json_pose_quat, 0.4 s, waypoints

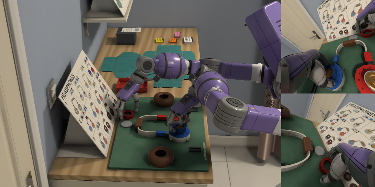R 736 -85 29, 3 3 -100, 73 68 4, 67, tips 15 6 125, 24 88 126, 6 88 125, -10 40 66. L 519 61 63, 3 3 -100, -80 -60 -4, 47, tips 15 -15 124, 24 -76 125, 6 -77 125, -10 -43 56. Base. Camera 537 1467 988, 8 -87 -48, -100 -8 -3
{"right": {"position": [0.736, -0.085, 0.029], "rotation": [0.008, 0.397, 0.918, 0.020], "gripper": 0.067, "thumb": [0.015, 0.006, 0.125], "index": [0.024, 0.088, 0.126], "middle": [0.006, 0.088, 0.125], "ring": [-0.010, 0.040, 0.066]}, "left": {"position": [0.519, 0.061, 0.063], "rotation": [0.018, -0.894, 0.448, -0.008], "gripper": 0.047, "thumb": [0.015, -0.015, 0.124], "index": [0.024, -0.076, 0.125], "middle": [0.006, -0.077, 0.125], "ring": [-0.010, -0.043, 0.056]}, "base": [0.000, 0.000, 0.000]}

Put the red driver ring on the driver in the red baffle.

{"right": {"position": [0.737, -0.084, 0.029], "gripper": 0.059, "thumb": [0.015, 0.011, 0.125], "index": [0.024, 0.084, 0.126], "middle": [0.006, 0.083, 0.125], "ring": [-0.010, 0.040, 0.065]}, "left": {"position": [0.518, 0.061, 0.063], "gripper": 0.032, "thumb": [0.016, -0.030, 0.122], "index": [0.023, -0.069, 0.124], "middle": [0.006, -0.069, 0.123], "ring": [-0.010, -0.042, 0.056]}}
